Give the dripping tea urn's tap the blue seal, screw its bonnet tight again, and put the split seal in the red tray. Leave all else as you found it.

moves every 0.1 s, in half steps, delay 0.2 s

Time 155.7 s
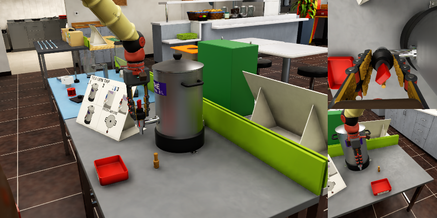C521 R466606519500600500598500522042e421473447

R501496497501616502500
R501496497501616502500
R501496497503618501500
R500496496504618502500
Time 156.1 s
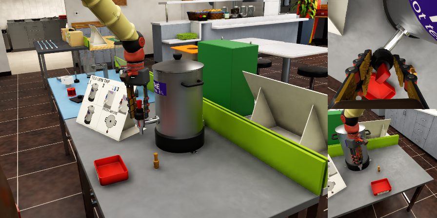C521 R466606519500600499582499442042e421473447

R500496496504618502500
R500496496504618502500
R500496496503616501500
R500496496503616501500
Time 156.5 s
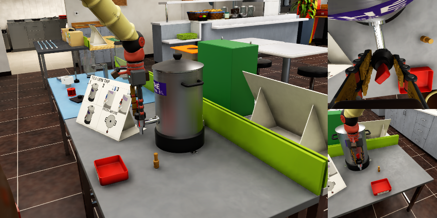C521 R466606519500600499511499401042e421473447

R500496496503618501500
R500496496503618501500
R500496496504618500500
R500496496504616500500
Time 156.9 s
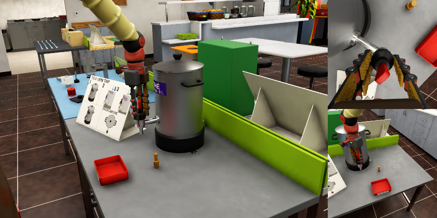C521 R466606519500600499434499425042e421473447

R500496496504612500515
R500496496502588499512
R500498496502558499500
R500496496502528499500
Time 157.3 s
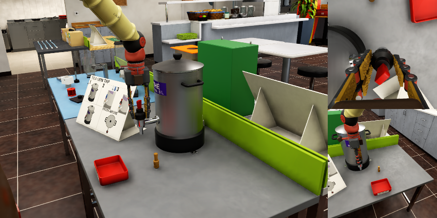C521 R467606519499600499400499496042e422473447

R499496498
hold
hold
hold
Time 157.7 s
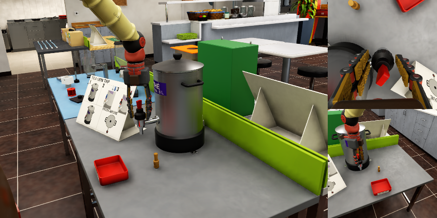C521 R467606519500600500401500514054e422473447

hold
R500496496500458500500
R500496496500416500500
R500496496499394498500
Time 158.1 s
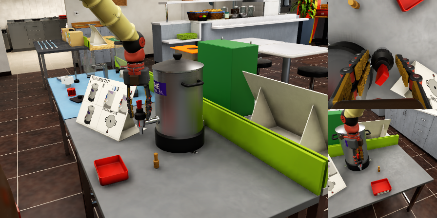C521 R466606519500600500400500504054e422473447

R501496497499394498500
R499496498499394498500
R499496498500394500500
R498496497500392500500
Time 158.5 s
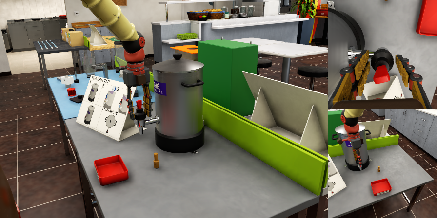C521 R467606519500600500424500435054e421473447

R500496496499392498500
R500496496499394498500
R501496497499394498500
R501496497500394500500
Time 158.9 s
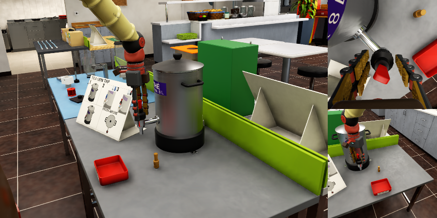C521 R466606519500600500491500400054e421473447

R501496497500394500500
R500496496499394498500
R498496497499394498500
R498496497499394498500
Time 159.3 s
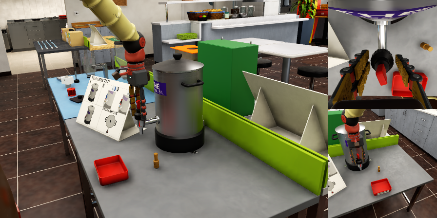C521 R467606519500600500562500422054e422473446

R499496498499394498500
R501496497499394498500
R501496497499392498500
R500496496499392498500
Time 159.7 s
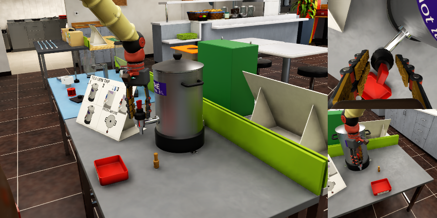C521 R466606519500600500599500486054e422473447

R498496497499394498500
R499496498500394500500
R499496498500398500460
R501496497500420500460
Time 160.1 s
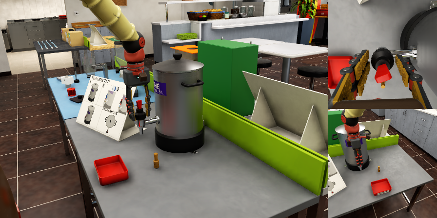C521 R466606519500600500581500559054e422473447

R500496496499446498460
R500496496499474498500
R499496498500490500460
R499496498500500500460
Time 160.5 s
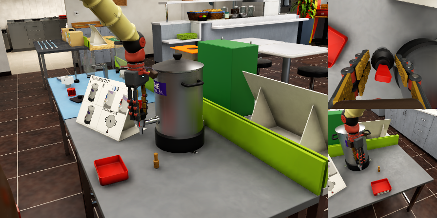C521 R467606519500600500549500587045e422473447

R498496497500508500490
R498496497502542499490
R498496497503582501490
R498496497501604502500
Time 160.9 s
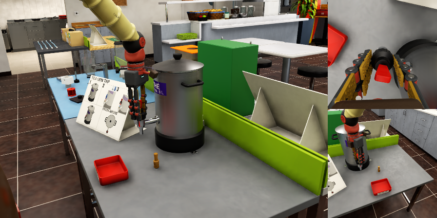C521 R467606519500600500558500581042e422473447

R498496497503606501500
R499496498503606501500
R499496498503608501500
R501494497503608501500
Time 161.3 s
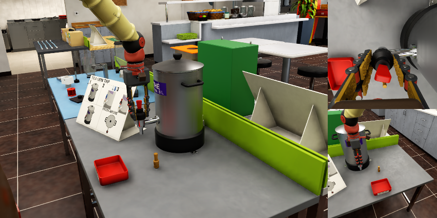C521 R466606519500600499598500520042e421473447

R501494497503606501500
R501494497503606501500
R501494497503606501500
R501494497504608500500
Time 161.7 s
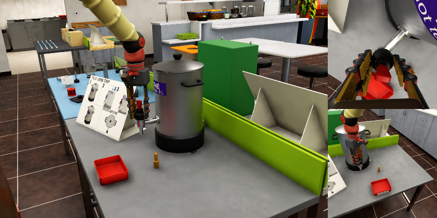C521 R466606519500600499585499447042e421474447

R501494497504608500500
R501494497503606501500
R501494497504606502500
R501494497504608502500
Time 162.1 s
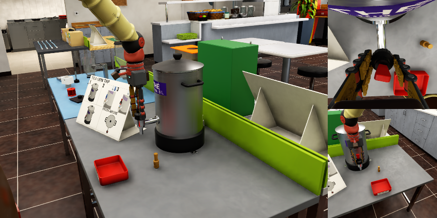C521 R466606519501600499524499403042e421474447

R501494495503608501500
R501494495503606501500
R501494495504606500500
R501494495504608500500
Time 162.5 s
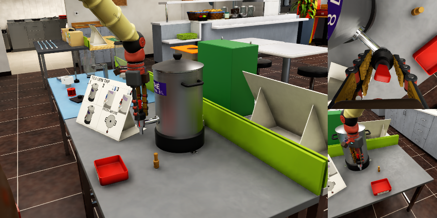C521 R466606519500600499451499413042e422474447

R500494496502608499500
R500494496502608499500
R500494496502602499515
R500494496500580500512
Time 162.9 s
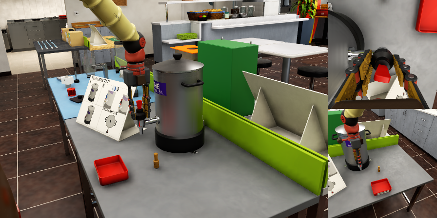C521 R466606519500600500404500472042e422473447

R500496496500554500500
R500496496500528500500
hold
hold
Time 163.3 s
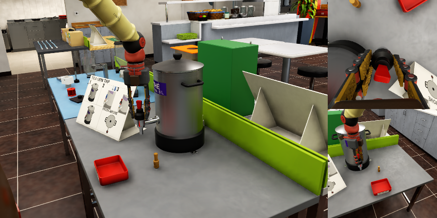C521 R467606519500600500401500514045e422473447

hold
hold
hold
hold
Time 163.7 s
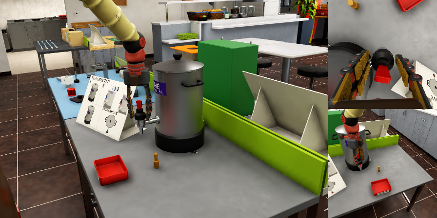C521 R467606519500600499401500515054e422474447

R500496496502454499500
R500496496500408500500
R500496496499386498500
R499496498499386498500
R499496498499386498500
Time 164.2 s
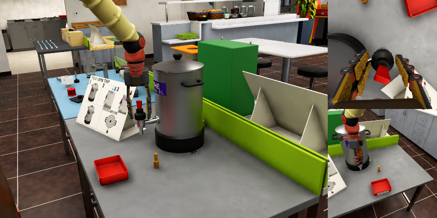C521 R467606519500600500404500474054e422473447

R500496496499386498500
R500496496500384500500
R500496496500384500500
R501496497499386498500
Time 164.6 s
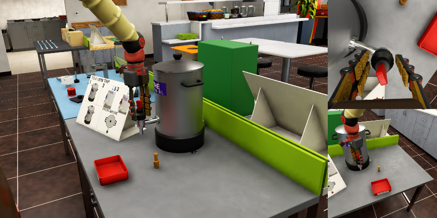C521 R466606519500600500453500412054e422473447

R499496498499386498500
R499496498499386498500
R500496496499386498500
R500496496499384498500
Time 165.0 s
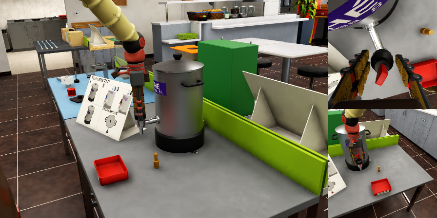C521 R466606519500600500533500406054e422473447

R500496496499384498500
R499496498499386498500
R499496498499386498500
R499496498499386498500
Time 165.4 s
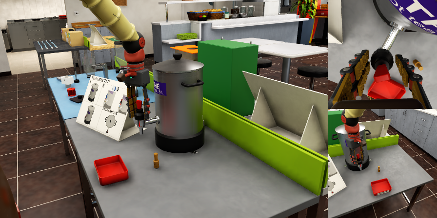C521 R467606519500600500592500460054e422473447

R500496496499384498500
R500496496499384498500
R500496496499390498500
R499496498500416500500
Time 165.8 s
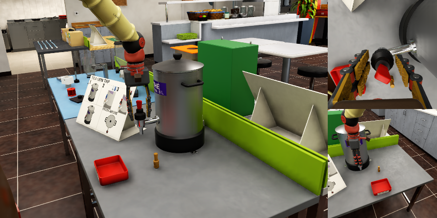C521 R467606519500600500592500540054e422473447

R499496498500444500500
R501496497500472500500
hold
hold
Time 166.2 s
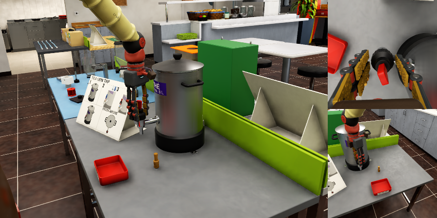C521 R467606519500600500558500582054e422473447

R498496497500502500460
R498496497500500500460
R499496498500500500460
hold
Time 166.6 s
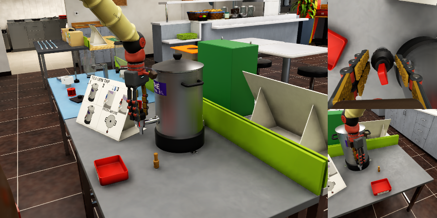C521 R466606519500600500557500582054e422473447

hold
R500496496500500500460
R500496496500500500460
R500496496500500500490
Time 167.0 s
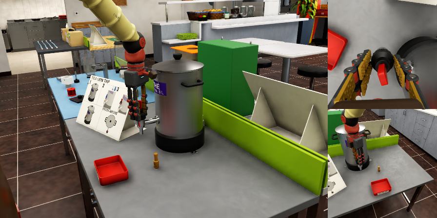C521 R466606519500600500557500582042e422473447

R500496496500500500490
R500496496500500500490
R500496496500508500500
R500496496500546500500
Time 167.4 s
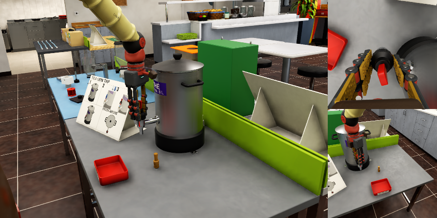C521 R466606519500600500557500582042e422473447

R500496496500588500500
R500496496501612502500
R500496496503616501500
R500496496503616501500
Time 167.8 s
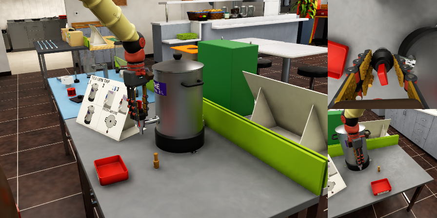C521 R466606519500600500585500553042e422473447

R500496496501616502500
R500494496501616502500
R500494496501616502500
R500494496501618502500
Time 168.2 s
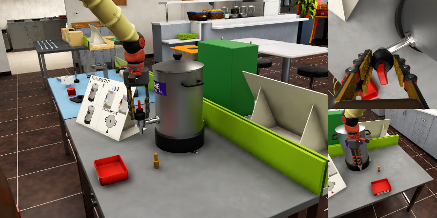C521 R466606519500600500596500474042e422473447

R500494496501618502500
R500494496503616501500
R500494496504616502500
R500494496504616502500
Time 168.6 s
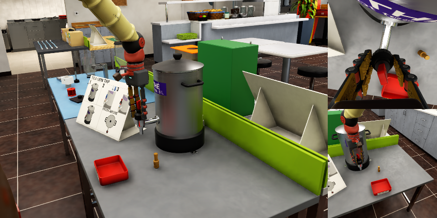C521 R466606519501600499546499411042e421473447

R500494496504616502500
R500494496503616501500
R500494496503618501500
R500494496503618501500
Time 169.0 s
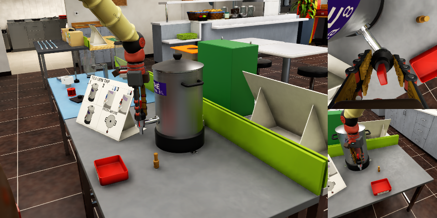C521 R466606519500600499466499406042e421474447

R500494496504614500500
R500494496504598500500
R500494496502580499500
R500494496502564499500
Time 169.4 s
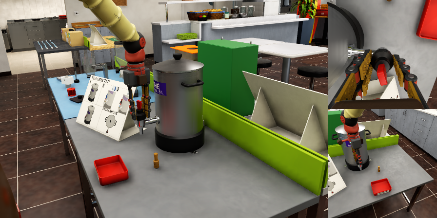C521 R467606519499600499409499460042e422474447

R500494496502554499500
R499494498502546499500
R501496497500536500500
R501496497500522500500
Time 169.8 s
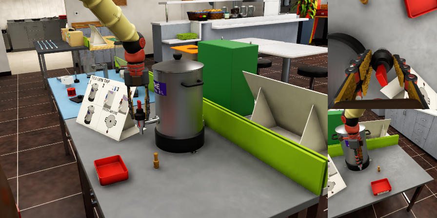C521 R466606519500600500400500501042e422473447

hold
hold
R500496496500504500514
R500496496500504500512
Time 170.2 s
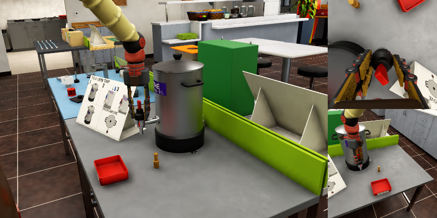C521 R466606519500600500401500512042e422474447

hold
hold
hold
hold
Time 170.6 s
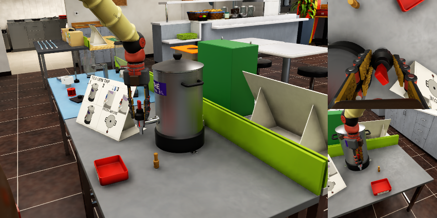C521 R466606519500600500401500513044e422474447

R499496498500494500500
R499496498499460498500
R501496497501422497500
R501496497500400500500
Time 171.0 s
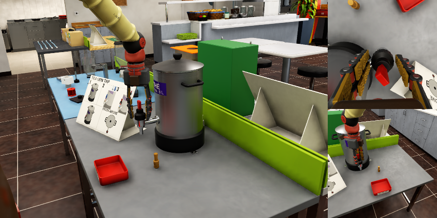C521 R466606519500600500400500510054e422474447

R500496496500396500500
R498496497499398498500
R498496497499398498500
R499496498499398498500
